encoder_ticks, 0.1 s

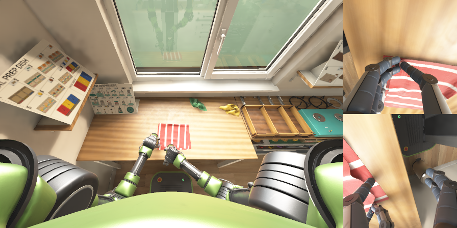R joints -51 -14 93 -27 -58 -103, 297 32 806, -12 23 -97, -97 18 16, 110, tips 0 -64 146, 12 63 147, -12 63 147. L joints -19 -16 95 -13 -40 -147, 394 112 809, 0 -14 -99, 100 8 -1, 0, tips 0 10 146, 12 -8 148, -12 -5 147. Torso joints 767. Base. Head 0 58. Camera 100 0 1758, 53 0 -85, 0 -100 0
1468,1892,3104,1746,1391,874,110,0,-64,146,12,63,147,-12,63,147,1836,1861,3124,1896,1598,378,0,0,10,146,12,-8,148,-12,-5,147,767,0,0,2048,2047,2708

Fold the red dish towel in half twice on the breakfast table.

1472,1895,3099,1757,1393,866,109,0,-62,147,12,63,147,-12,62,147,1811,1846,3135,1873,1595,417,0,0,-8,138,12,8,141,-12,8,141,766,0,0,2048,2047,2708
